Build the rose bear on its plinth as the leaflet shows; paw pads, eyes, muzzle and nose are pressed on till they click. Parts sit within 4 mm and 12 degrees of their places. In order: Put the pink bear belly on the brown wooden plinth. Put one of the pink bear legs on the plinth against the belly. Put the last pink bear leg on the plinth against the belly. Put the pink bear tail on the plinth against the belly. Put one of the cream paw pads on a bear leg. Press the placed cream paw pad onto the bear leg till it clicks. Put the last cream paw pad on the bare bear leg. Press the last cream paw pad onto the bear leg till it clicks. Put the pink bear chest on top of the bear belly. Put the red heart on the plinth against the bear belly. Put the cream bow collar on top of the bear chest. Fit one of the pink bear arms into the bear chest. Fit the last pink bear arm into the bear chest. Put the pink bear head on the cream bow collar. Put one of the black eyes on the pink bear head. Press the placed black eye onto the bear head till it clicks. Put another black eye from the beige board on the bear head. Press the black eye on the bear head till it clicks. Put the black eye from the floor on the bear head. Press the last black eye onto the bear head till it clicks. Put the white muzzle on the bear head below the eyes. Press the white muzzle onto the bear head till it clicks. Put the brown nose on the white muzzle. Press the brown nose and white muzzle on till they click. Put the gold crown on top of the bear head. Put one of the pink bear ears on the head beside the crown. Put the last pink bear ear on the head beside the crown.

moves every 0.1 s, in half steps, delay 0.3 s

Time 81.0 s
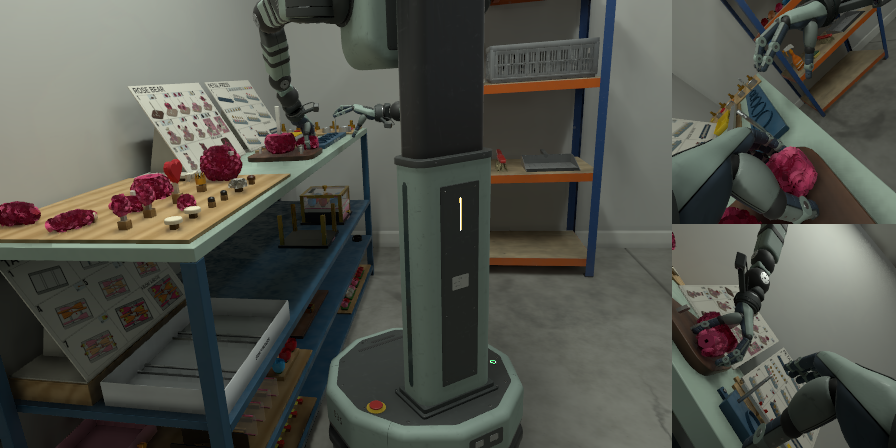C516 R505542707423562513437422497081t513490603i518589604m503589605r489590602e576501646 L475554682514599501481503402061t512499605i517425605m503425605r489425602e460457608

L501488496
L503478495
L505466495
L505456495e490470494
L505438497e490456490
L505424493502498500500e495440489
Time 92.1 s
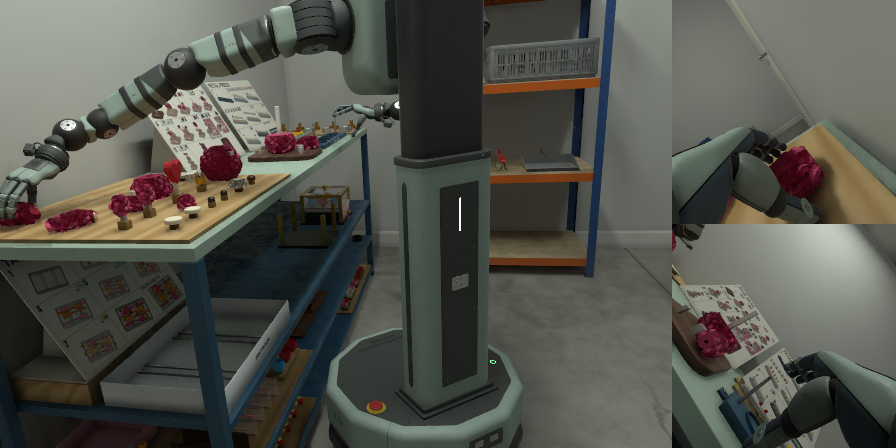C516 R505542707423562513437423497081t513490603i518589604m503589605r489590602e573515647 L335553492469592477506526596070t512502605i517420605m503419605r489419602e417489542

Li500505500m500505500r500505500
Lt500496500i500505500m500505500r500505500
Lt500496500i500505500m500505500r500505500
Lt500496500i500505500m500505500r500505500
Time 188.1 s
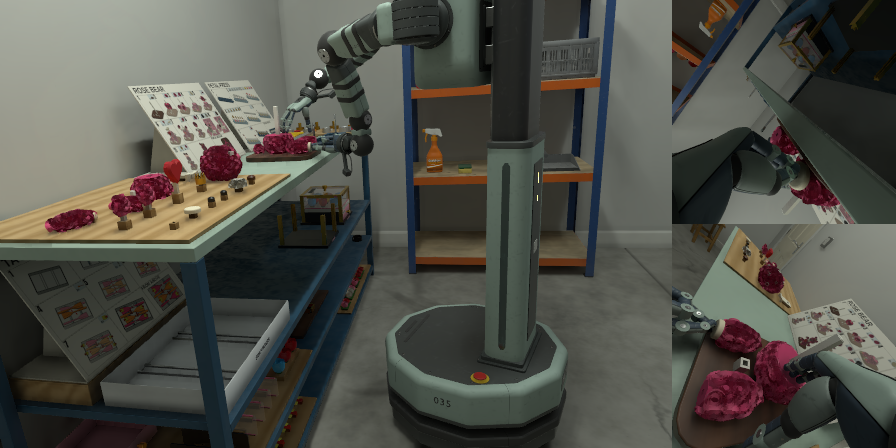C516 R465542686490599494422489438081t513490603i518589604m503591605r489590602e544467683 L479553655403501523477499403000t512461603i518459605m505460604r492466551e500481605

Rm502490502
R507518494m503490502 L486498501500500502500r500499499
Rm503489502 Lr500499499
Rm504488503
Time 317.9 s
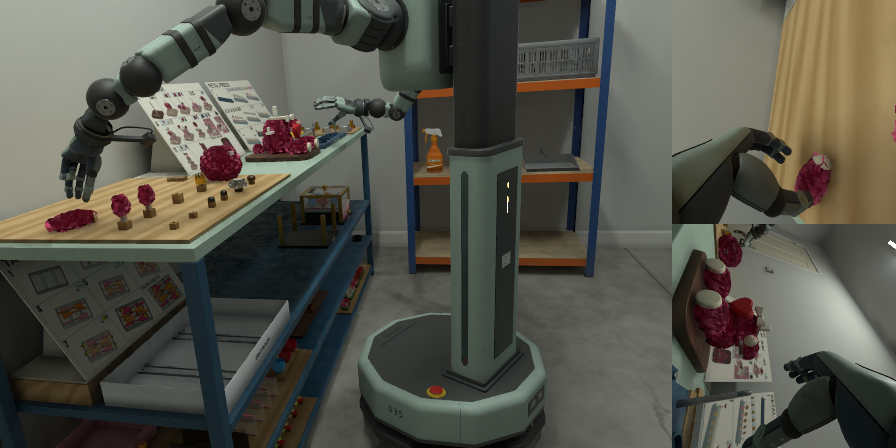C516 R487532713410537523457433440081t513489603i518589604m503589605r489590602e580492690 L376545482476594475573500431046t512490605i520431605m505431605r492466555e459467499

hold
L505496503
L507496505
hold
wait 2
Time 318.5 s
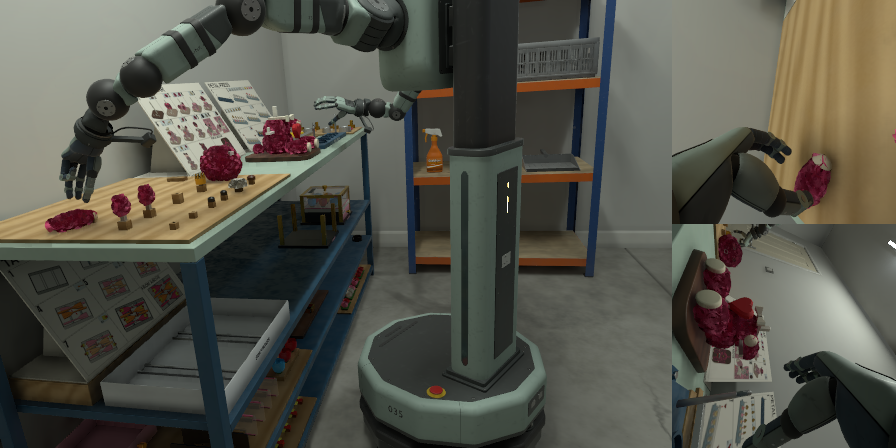C516 R487532713410537523457433440081t513489603i518589604m503590605r489590602e580492690 L376545482477594475573500431046t512490605i520431605m505431605r492466555e459467499

L500506498
L497514495
L496518493
L497518495
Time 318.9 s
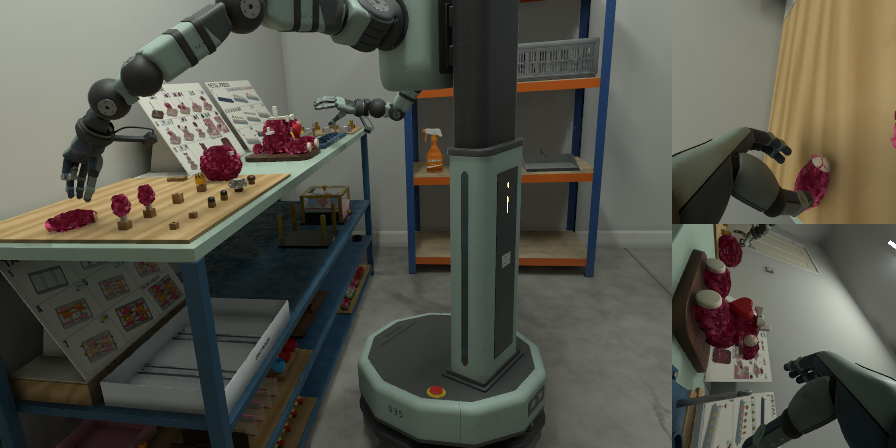C516 R487532713410537523457433440081t513489603i518589604m503590605r489590602e580492690 L376545482476594475573500431046t512490605i520431605m505431605r492466555e459466499

L497518495
L496514493
L497510495498500502500
L498508498
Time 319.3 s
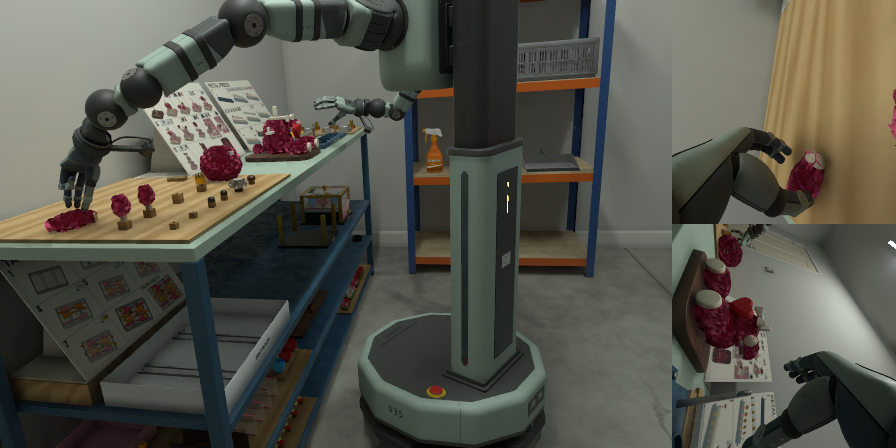C516 R487532713410537523457433440081t513489603i518589604m503590605r489590602e580492690 L374550481477594475573500431046t512490605i520431605m505431605r492466555e460472498

L498508498500498502500
L501510496
L501508496
L502504498
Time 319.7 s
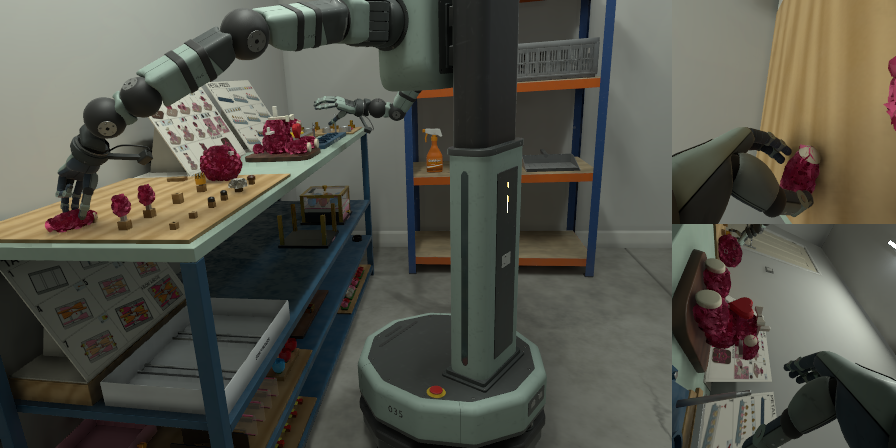C516 R487532713410537523457433440081t513489603i518589604m503589605r489590602e580492690 L373553480476594474573500432046t512490605i520431605m505431605r492466555e460478498

hold
hold
L504498501t500499500i499502500m500502500
Lt500495500i499505500m500505500
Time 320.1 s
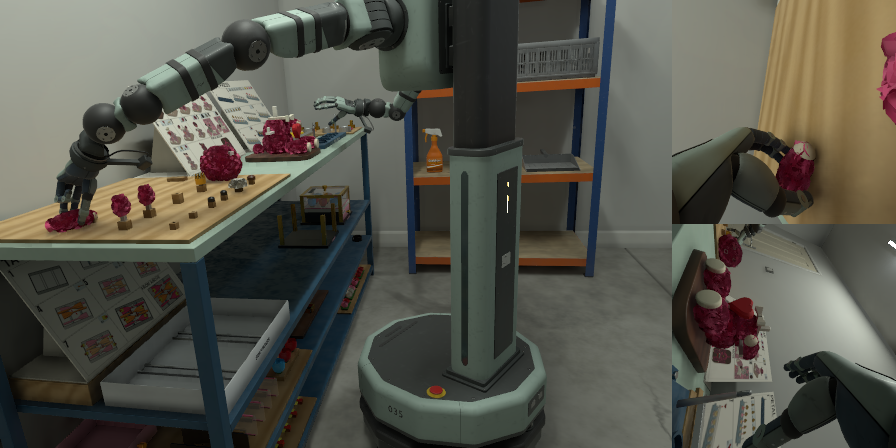C516 R487532713410537523457433440081t513489603i518589604m503590605r489590602e580492690 L373555479476594474573500432046t512490605i520431605m505431605r492466555e460482499

hold
Lt500495500i500505500m500505500
Lt500496500i500505500m500505500
Lt500496500i500506500m500505500
Lt500499500i500501500m500501500
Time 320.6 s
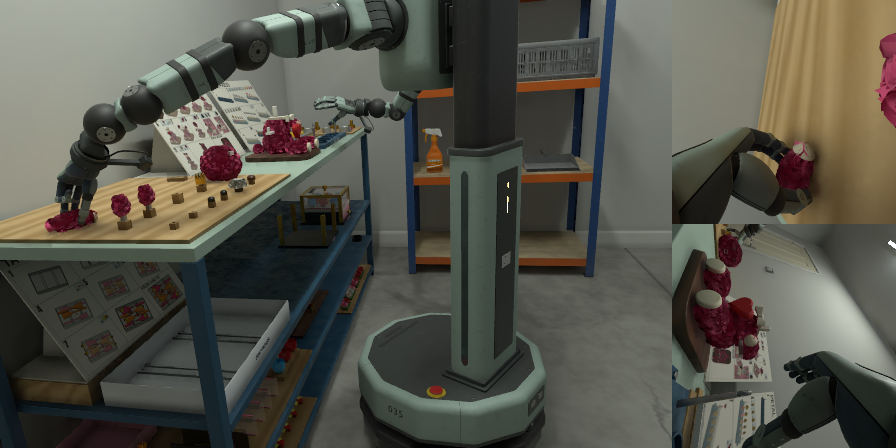C516 R487532713410537523457433440081t513489603i518589604m503590605r489590602e580492690 L373555479476594474573500432040t513487605i520435606m505435606r492466555e460483499

Lt501493499i500502499m500503499
Lt501486497i500505499m500505498r500500498
Lt501481496i499508498m500508497
Lt501483496r500500497
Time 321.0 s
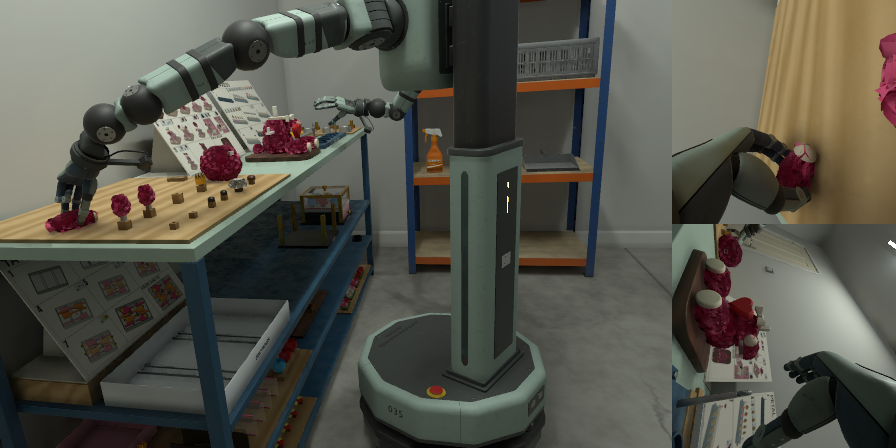C516 R487532713410537523457433440081t513489603i518589604m503590605r489590602e580492690 L373555479476594474573500432035t512486605i520439606m505438606r492466555e460483499

Lt501482496i499510498m500510497
Lr500500498
Lr500500498
Lr500500498
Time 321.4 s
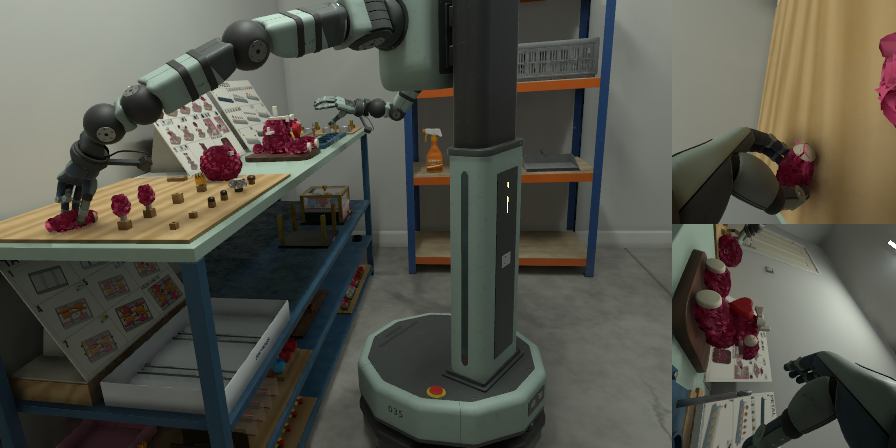C516 R487532713410537523457433440081t513489603i518589604m503589605r489590602e580492690 L373555479476594474573500432033t513484604i520439605m505438605r492466553e460483499

hold
Lr500500498
L502496502
L500488502
L502482502r500499498
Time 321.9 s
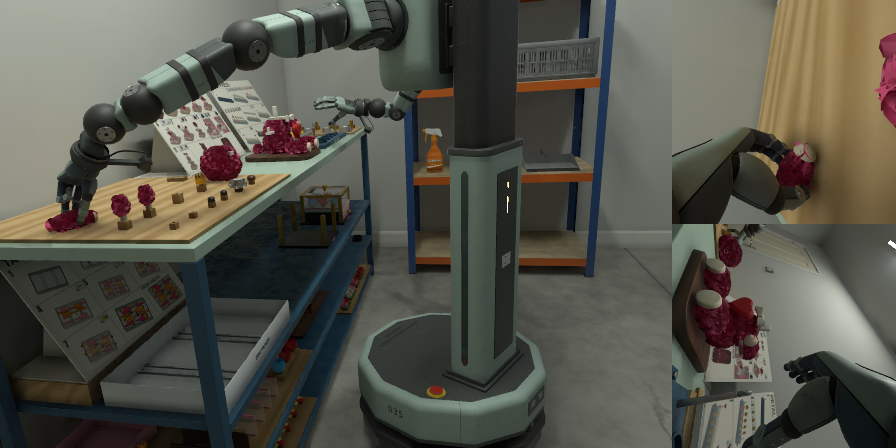C516 R487532713410537523457433440081t513489603i518589604m503589605r489590602e580492690 L373555479476594474573500432033t513484604i520439605m505439605r492466550e460483499

L503476503
L505474503
L506474501500500500500
L506472501m500509498r499499500
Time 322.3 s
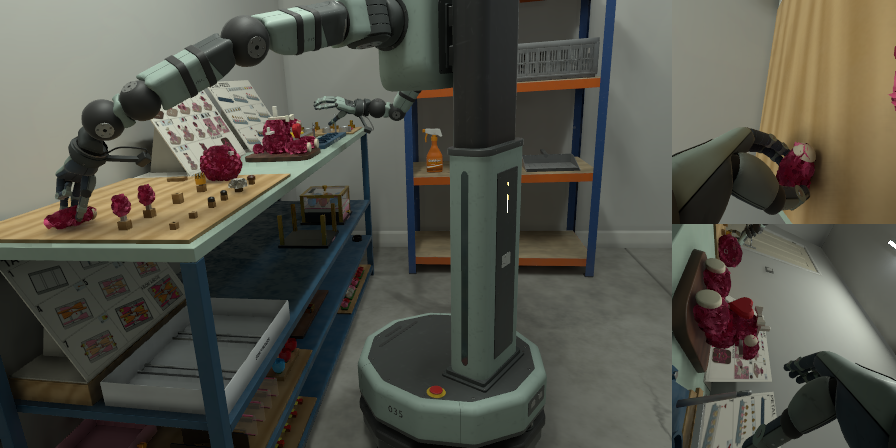C516 R487532713410537523457433440081t513489603i518589604m503589605r489590602e580492690 L372553479476594474573500432033t513484604i520439605m505439605r492465548e460481499

L507468505
L508464507500502500500
L510462506
L514464517500504500500
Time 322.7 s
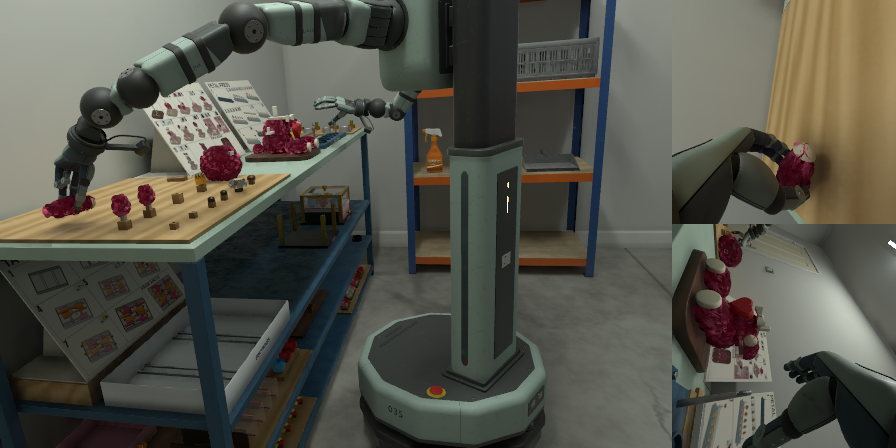C516 R487532713410537523457433440081t513489603i518589604m503590605r489590602e580492690 L373547479476594475573500432033t513484604i520439605m505439605r491465547e459475498

L521462540500508500500
L531462559500512498500e492418537
L540468569500516498500
L543476576500518500500
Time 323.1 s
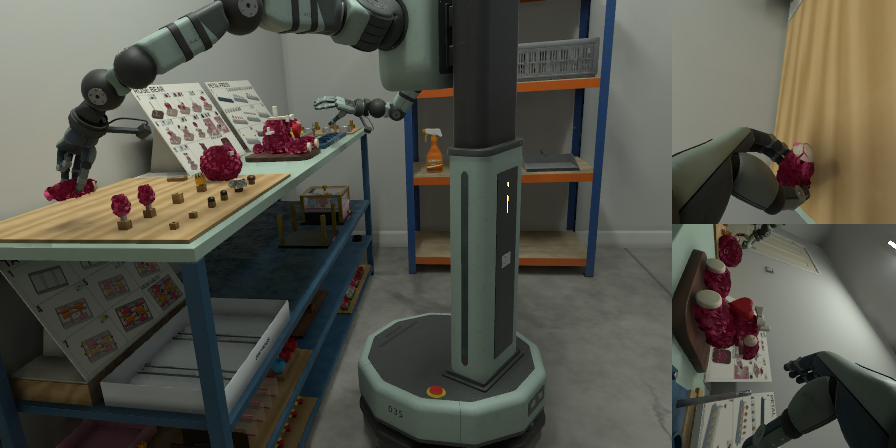C516 R487532713410537523457433440081t513489603i518589604m503589605r489590602e580492690 L374540483475594476571501430032t513484604i520439605m505439605r491464547e458466501

L544480580500518500500
L543480585500518500500
L542480587500520498500
L542478589500520498500
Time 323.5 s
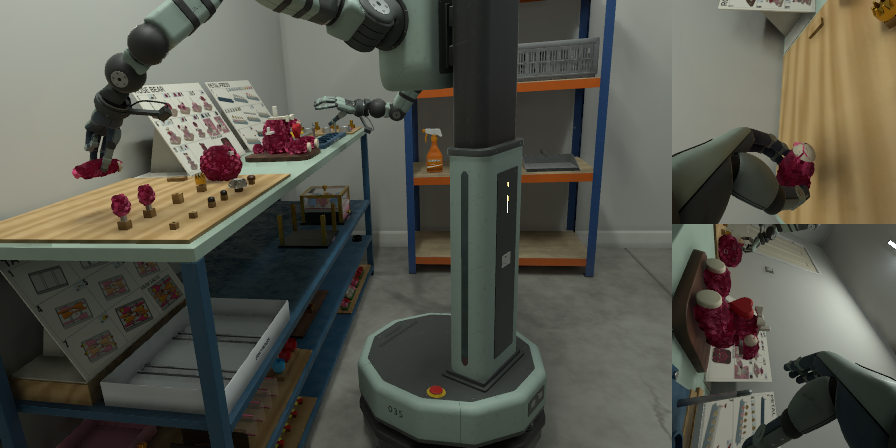C516 R487532713410537523457433440081t513489603i518589604m503590605r489590602e580492690 L382533499472594479562501422032t513484604i520439605m505439605r491464547e456449510

L544478587500518500500
L543478585500518500500
L541478583500520500500
L539478584502520500500e515466542
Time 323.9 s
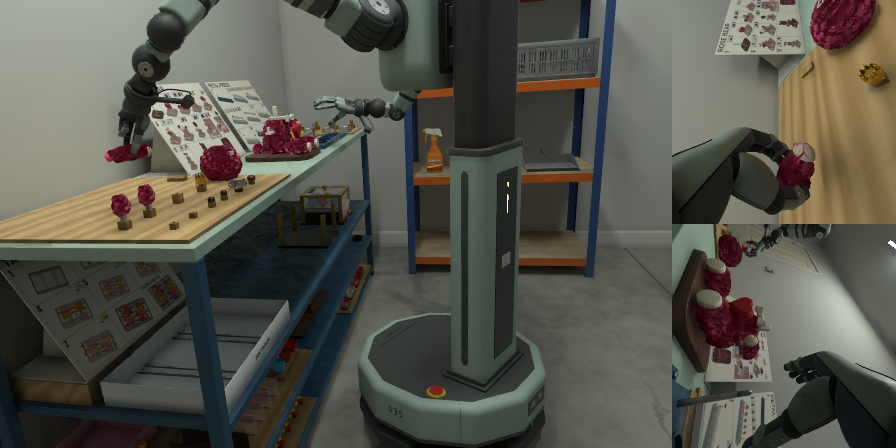C516 R487532713410537523457433440081t513489603i518589604m503589605r489590602e580492690 L391529519470594482550500414032t513484604i520440605m505439605r491464547e457437522

L541480585502518498500e517468541
L541482585500518498500
L541484585500516500500
L541484585500516500500t503482496
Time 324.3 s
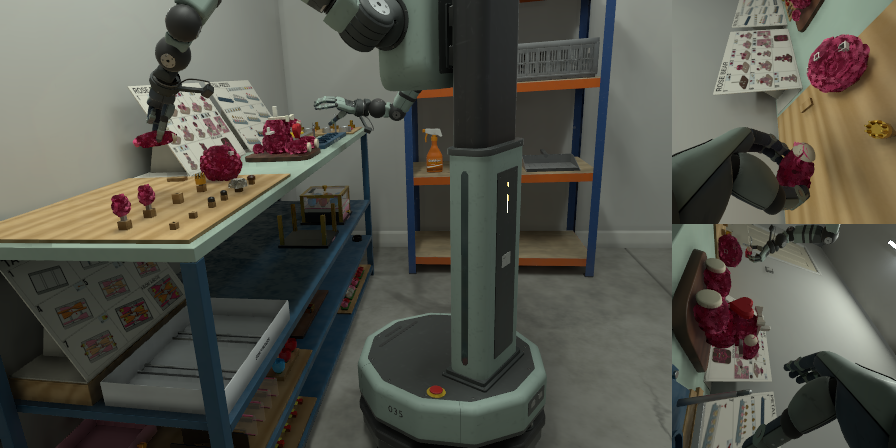C516 R487532713410537523457433440081t513489603i518589604m503589605r489590602e580492690 L399524538467594487537500407032t513484604i520440605m505439605r491464547e459429533

L543486585500516500500
L547488582502516500500
L544488580502516500500
L543486583500516500500
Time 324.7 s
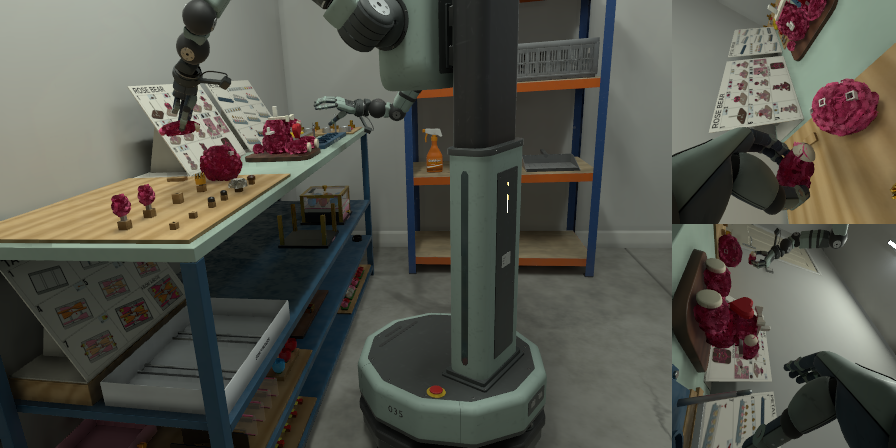C516 R487532713410537523457433440081t513489603i518589604m503589605r489590602e580492690 L407521558466594491525500403032t513484604i520440605m505439605r491464547e464422544

L543488585500516500500
L543490585502516500500
L541490583502516500500
L541490583500516500500t500482496
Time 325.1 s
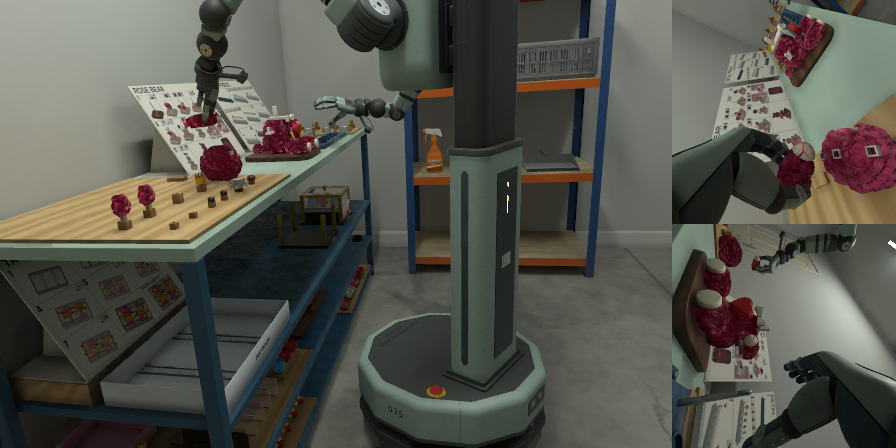C516 R487532713410537523457433440081t513489603i518589604m503589605r489590602e580492690 L417519577465594495513500401032t514484605i520440605m505439605r491464547e469418554

L543490583500516500500
L543488583500516500500
L542486581500514500500
L545486582502514500500
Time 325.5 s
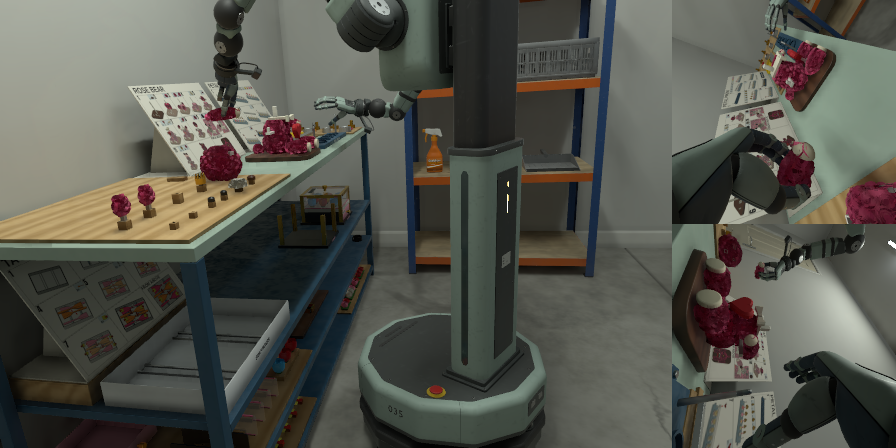C516 R487532713410537523457433440081t513489603i518589604m503590605r489590602e580492690 L426517596465594500501500400032t514484604i520440605m505439605r491464547e476416565

L543486583502516500500
L540488581500516500500
L541490583500516500500
L541490583502516500500
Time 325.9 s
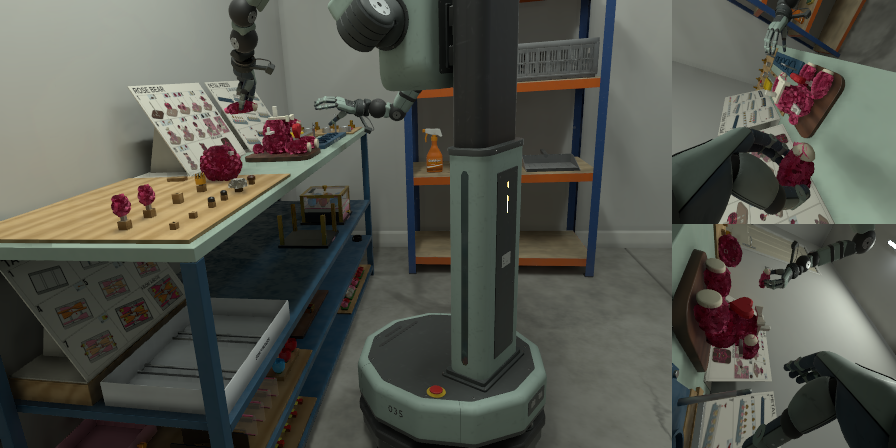C516 R487532713410537523457433440081t513489603i518589604m503589605r489590602e580492690 L435514615465594504489500401032t513484604i520440605m505439605r491464547e483415575

L537492586502512500500
L533494583500508500500e515516530
L526498570e499514515
L518500555e490514510
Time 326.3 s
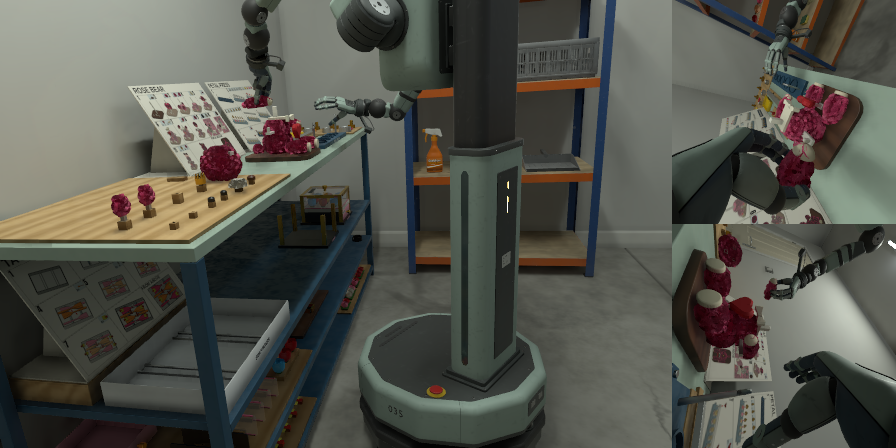C516 R487532713410537523457433440081t513489603i518589604m503589605r489590602e580492690 L444512635466594508478500403032t513484604i520440605m505439605r491464547e490417582

L511502541e487512507
L508502529e484510503
L507500521
L503500514
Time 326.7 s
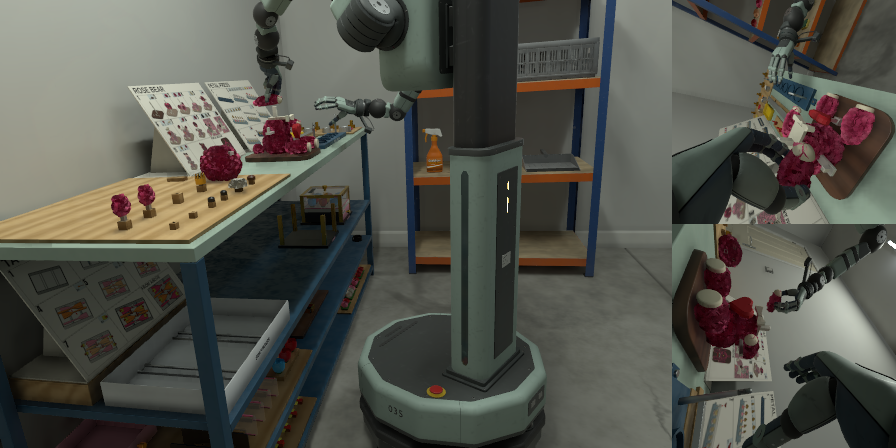C516 R487532713410537523457433440081t513489603i518589604m503589605r489590602e580492690 L449512650467594508475500403032t513484604i520440605m505439605r491464547e492419587

hold
hold
hold
hold
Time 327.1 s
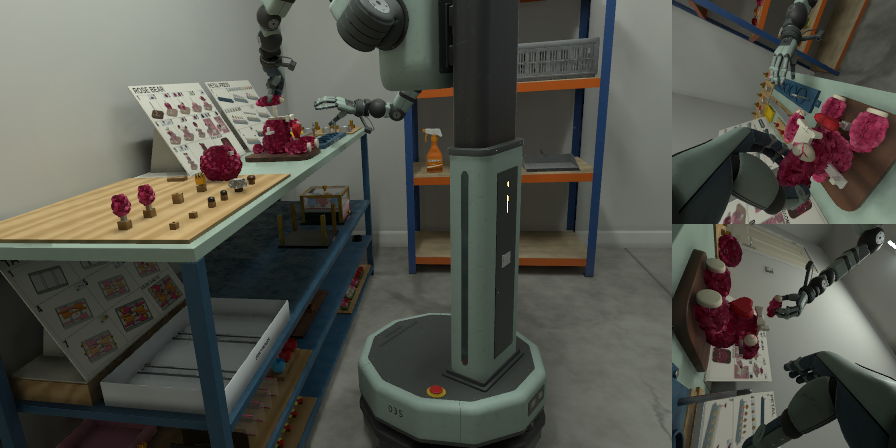C516 R487532713410537523457433440081t513489603i518589604m503590605r489590602e580492690 L450513655467594508475500403032t513484604i520440605m505439605r491464547e490421588

hold
L499500496
L497500495
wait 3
L501508496500502502500
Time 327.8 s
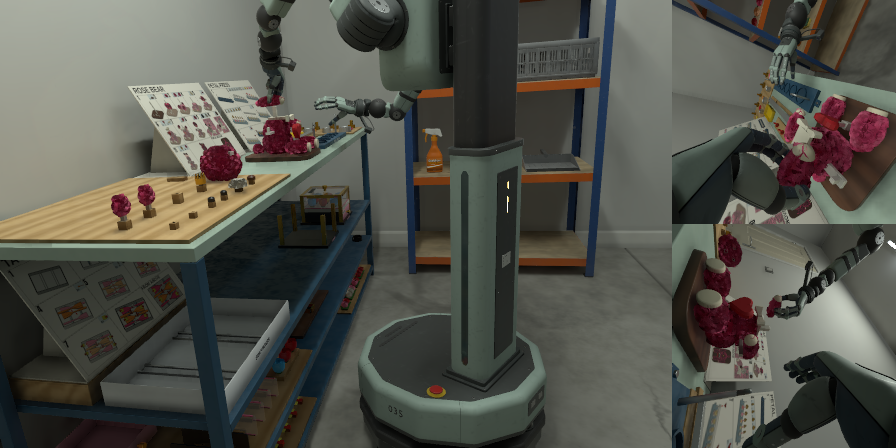C516 R487532713410537523457433440081t513489603i518589604m503590605r489590602e580492690 L449513655467594509475500403032t513484604i520440605m505439605r491464547e490421588

L501520496501502504500
L502532498499500506500
L502538498500500508500e491520514
L503542497500502508500e479522509
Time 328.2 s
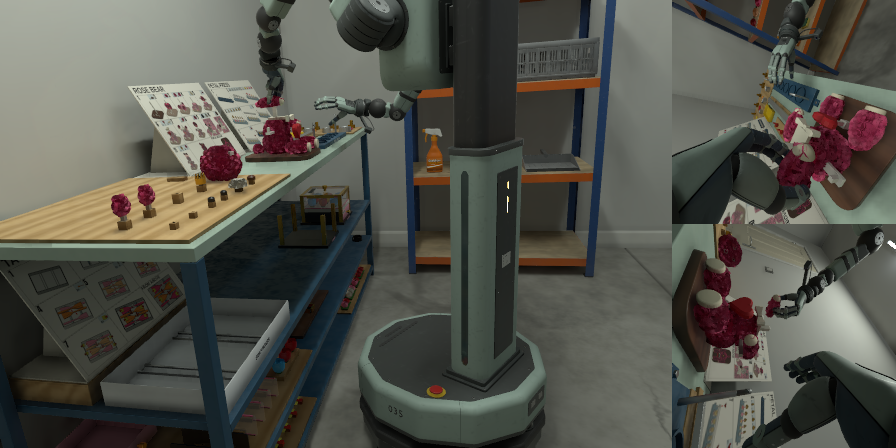C516 R487532713410537523457433440081t513489603i518589604m503589605r489590602e580492690 L449514654466593509474500403032t513484604i520440605m505439605r491464547e490421588

L501542496
L501532496
L500522498
L500516498
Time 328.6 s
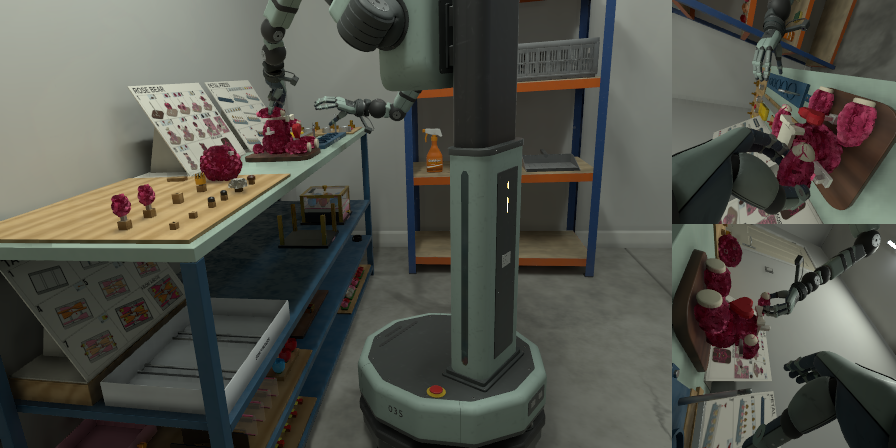C516 R487532713410537523457433440081t513489603i518589604m503590605r489590602e580492690 L449523654461592509474498403032t513484604i520440605m505439605r491464547e488425590

L502510498
hold
hold
L499498496
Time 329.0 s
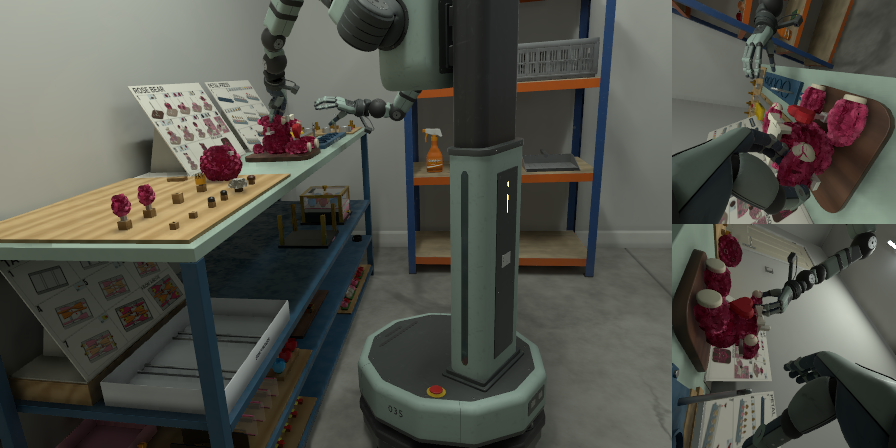C516 R487532713410537523457433440081t513489603i518589604m503589605r489590602e580492690 L449528654461592509474498403032t513484604i520440605m505439605r491464547e486428592

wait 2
L500502498
L500504498502498502500
L500504498
L502504498500500500500
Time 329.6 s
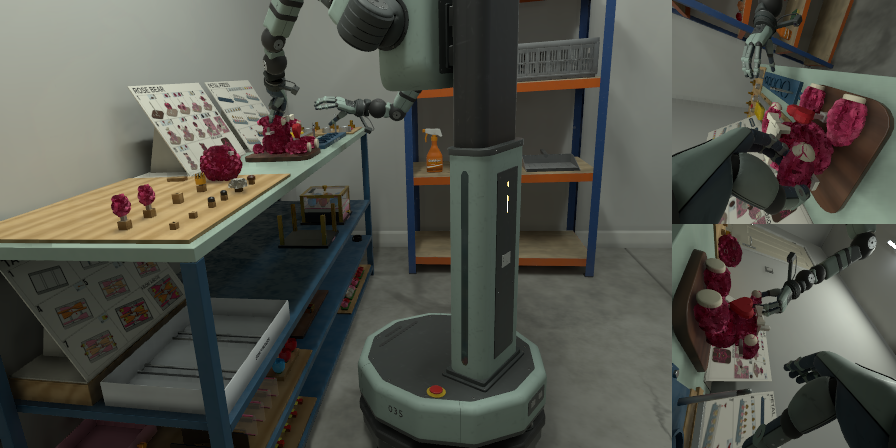C516 R487532713410537523457433440081t513489603i518589604m503590605r489590602e580492690 L449528654461592509474498403032t513484604i520440605m505439605r491464547e486429592

L502504498
L502504498
L500506498
L500508498
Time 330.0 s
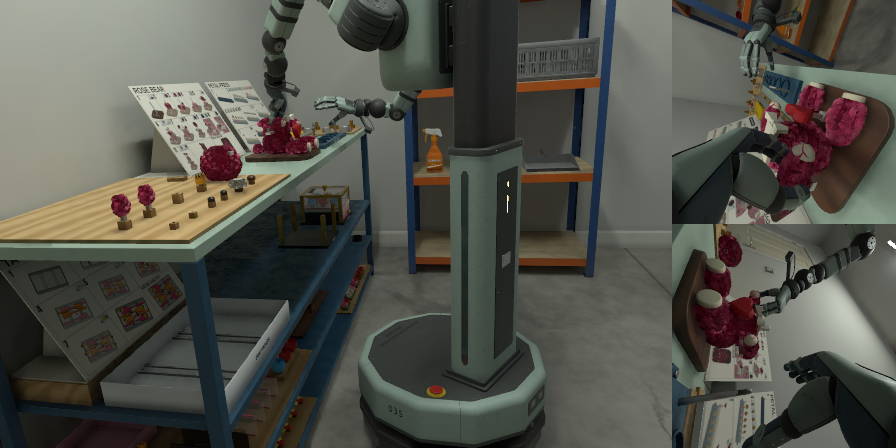C516 R487532713410537523457433440081t513489603i518589604m503589605r489590602e580492690 L449530655460591509475498403032t513484604i520440605m505439605r491464547e485429593

L500508498
L502506498t500482496i499508499m500508497
L501502496
hold
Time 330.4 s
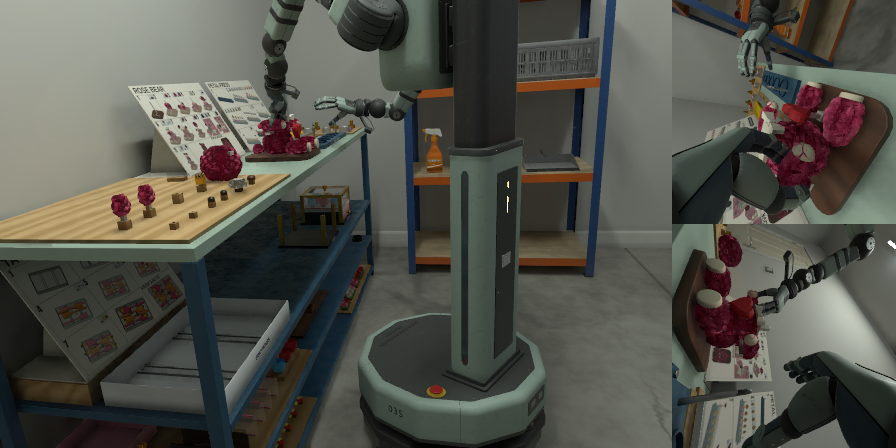C516 R487532713410537523457433440081t513489603i518589604m503589605r489590602e580492690 L449531655460591509475498403032t513484604i520440605m505439605r491464547e485431594

hold
hold
L500502498
L502504498
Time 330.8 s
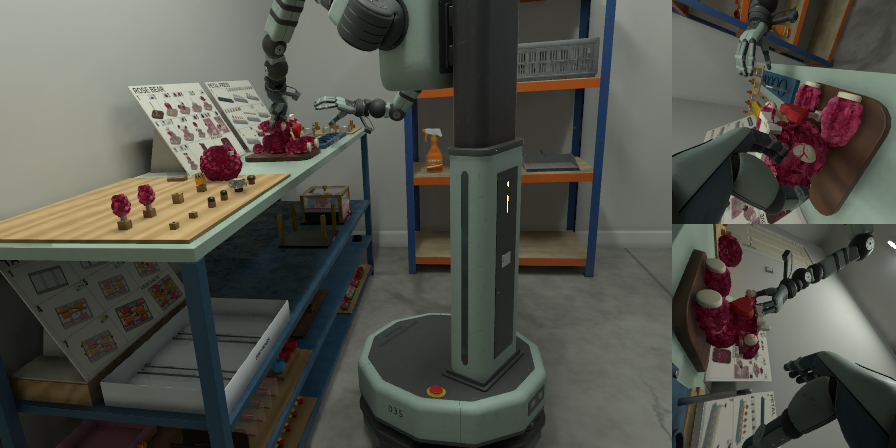C516 R487532713410537523457433440081t513489603i518589604m503589605r489590602e580492690 L449532655460591509475498403032t512484604i520440606m505439605r491464547e485431594

L501504496
L501504496
hold
L500500498
hold
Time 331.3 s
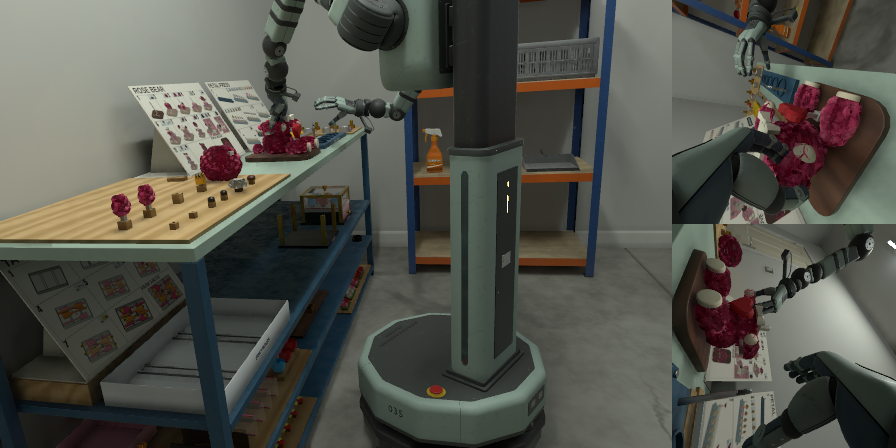C516 R487532713410537523457433440081t513489603i518589604m503589605r489590602e580492690 L449533655460591509475498403032t512484604i520440606m505439605r491464547e484432594

hold
Lt501491499i499504499m500504499
Lt500499500i500500501m500501500
Lt500501500i500499500m500499500
Li500499500
Lt500500499m500498500
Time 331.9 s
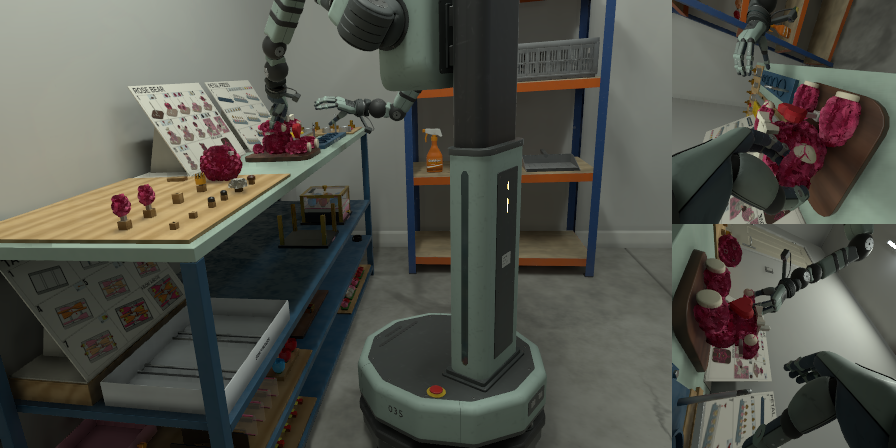C516 R487532713410537523457433440081t513489603i518589604m503589605r489590602e580492690 L449533655460591509475499403032t512484604i520440606m505439605r491464547e484432594

Lt500501500i500498500m500498500
Lt500504500i500496500m500494500
Lm500494500
Lt500502500m500493500
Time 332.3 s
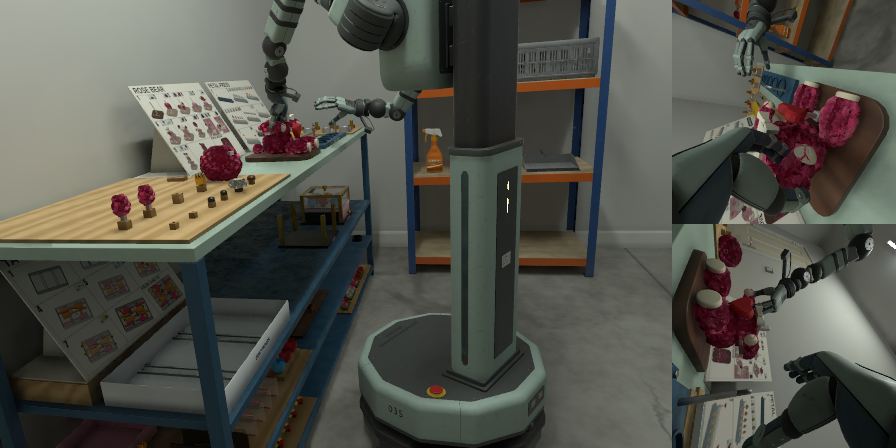C516 R487532713410537523457433440081t513489603i518589604m503589605r489590602e580492690 L449533655460591509475498403035t512486604i520438606m505439605r491464547e484432594

Lt501500500m500493501
L500496500t500499500m500493501
L500488498m500493501
L497476497
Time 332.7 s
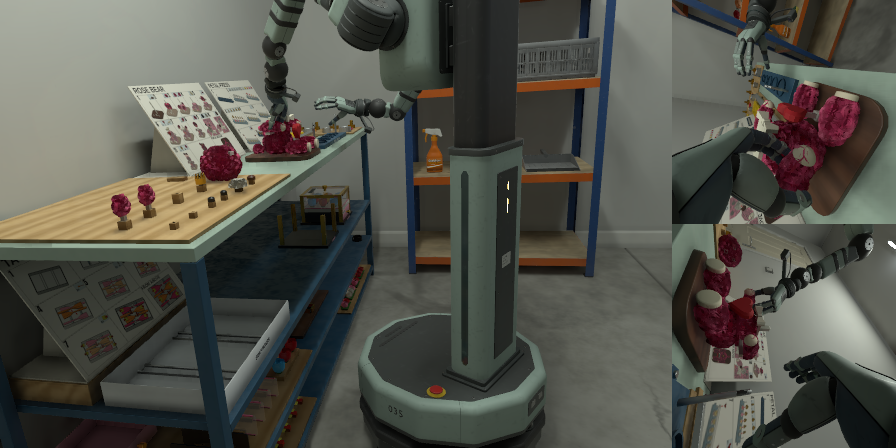C516 R487532713410537523457433440081t513489603i518589604m503589605r489590602e580492690 L449533654460591509475498403041t511489604i520435606m505437604r491464547e484432594

L496466493m500495500
L495460485500496500500i500498500m500501500r500501502
L492458473502490498500t501499500i500499500m500504500r500501504
L488464462503482495500r501501504
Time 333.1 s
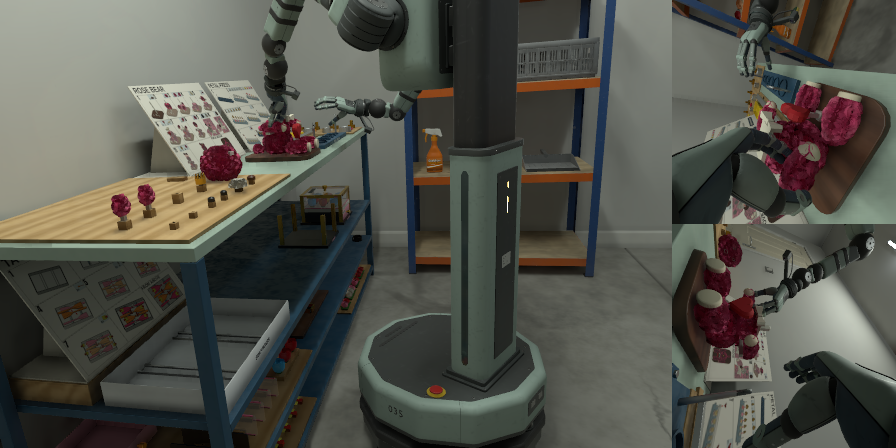C516 R487532713410537523457433440081t513489603i518589604m503589605r489590602e580492690 L449531654460591509474498403044t512489604i520434606m505431605r491464547e485430593

L484474454505474493500r501501505
L481484451505470493500r500501504
L479490451505468495500r500501504
L481494453507468492500
